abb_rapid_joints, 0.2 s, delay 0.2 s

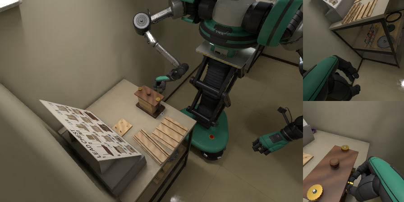R joints 83 36 -125 121 -141 101 17, 378 -192 900, 50 2 -87, 3 -100 0, 1, tips 15 35 124, 16 57 126, 6 44 65, -10 40 58, -21 40 52. L joints -33 38 26 106 75 -61 -56, 306 409 845, 0 0 -100, -80 60 0, 13, tips 15 -33 124, 24 -61 125, 7 -61 125, -10 -40 66, -21 -39 60. Torso joints 365. Base. Camera 862 297 1672, -41 -48 -78, -67 74 -9
T_ROB_R: MoveAbsJ [83.3,35.5,-125.4,120.8,-141.0,101.5,17.3], vmax, fine, tool0;
T_ROB_R: g_MoveTo 0.8;
T_ROB_R: Set_thumb [15.3,34.7,124.1];
T_ROB_R: Set_index [16.5,57.0,125.8];
T_ROB_R: Set_middle [6.4,44.1,64.7];
T_ROB_R: Set_ring [-9.7,40.2,57.7];
T_ROB_R: Set_little [-21.2,40.1,52.0];
T_ROB_L: MoveAbsJ [-32.9,37.8,26.1,106.3,75.0,-60.9,-55.8], vmax, fine, tool0;
T_ROB_L: g_MoveTo 13.2;
T_ROB_L: Set_thumb [14.7,-32.6,124.2];
T_ROB_L: Set_index [23.8,-60.7,125.0];
T_ROB_L: Set_middle [6.5,-60.9,124.9];
T_ROB_L: Set_ring [-9.7,-40.2,66.0];
T_ROB_L: Set_little [-21.3,-39.5,59.7];
Set_torso [364.7];
Set_base [0.0,0.0,0.0];

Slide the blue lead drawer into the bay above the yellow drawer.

T_ROB_R: g_MoveTo 3.1;
T_ROB_R: Set_thumb [15.3,32.9,124.1];
T_ROB_R: Set_index [16.3,59.3,125.9];
T_ROB_R: Set_middle [6.5,44.4,64.5];
T_ROB_R: Set_ring [-9.6,40.1,57.8];
T_ROB_R: Set_little [-21.4,39.8,52.4];
T_ROB_L: Set_thumb [14.7,-32.6,123.9];
T_ROB_L: Set_index [24.4,-61.4,125.3];
T_ROB_L: Set_ring [-9.7,-40.3,66.0];
T_ROB_L: Set_little [-21.2,-39.4,59.7];
Set_base [0.0,0.1,0.0];
